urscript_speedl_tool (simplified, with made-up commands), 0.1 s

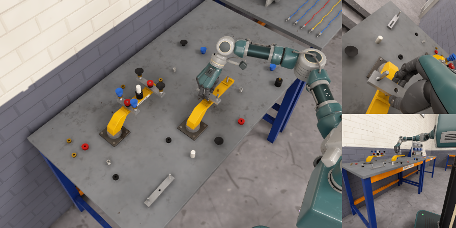R 141 1150 918, -1 100 0, -67 0 -75, 21, tips 15 27 125, 25 63 126, 7 63 125, -10 43 56, -22 42 51. Base. Camera 2155, -1 82 58, 100 2 0

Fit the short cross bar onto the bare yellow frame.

speedl(in_tool([0.007, -0.004, 0.042, 0.00, 0.00, 0.00]), a=5)
rq_move(240)
set_thumb([0.000, 0.000, 0.000])
set_index([0.000, 0.000, 0.000])
set_middle([0.000, 0.000, 0.000])
set_ring([0.000, 0.000, 0.000])
set_little([0.000, 0.000, 0.000])
set_base([0.000, 0.000, 0.00])
